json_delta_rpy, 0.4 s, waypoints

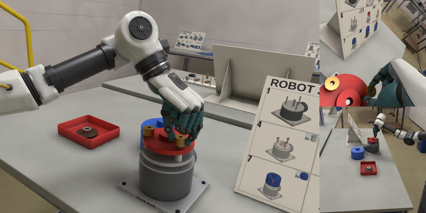R 498 -666 154, 0 0 -100, 24 -97 0, 9, tips 16 30 124, 15 63 125, 7 45 62, -10 43 56, -22 42 51. Base. Camera 80 -902 387, 77 54 -33, 60 -80 8

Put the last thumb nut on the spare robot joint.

{"arm": {"position": {"x": -0.2, "y": 0.5, "z": 0.0}, "rotation": {"roll": 0.0, "pitch": 0.1, "yaw": 0.0}, "grip": 0.17, "thumb": {"thumb_x": -0.1, "thumb_y": -4.6, "thumb_z": 0.1}, "index": {"index_x": 0.1, "index_y": 4.7, "index_z": 0.4}, "middle": {"middle_x": 0.0, "middle_y": 0.0, "middle_z": -0.1}, "ring": {"ring_x": -0.3, "ring_y": -0.5, "ring_z": 0.4}, "little": {"little_x": 0.4, "little_y": 0.0, "little_z": 0.2}}, "base": {"forward": -0.1, "left": 0.0, "turn_left": 0.0}}
